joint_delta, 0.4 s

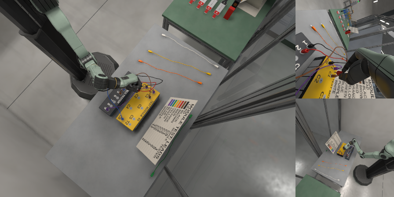R joints 38 28 108 48 -101 -86, 637 -235 211, 55 -21 -81, 47 88 9, 0, tips 23 43 149, 21 69 151, 8 53 80, -14 49 71. Torso joints 656. Base. Camera 781 -509 1289, -6 21 -98, 96 29 0

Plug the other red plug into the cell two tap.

R512460456480559351500t505537483i507462481m500500500r500500500 B500500500
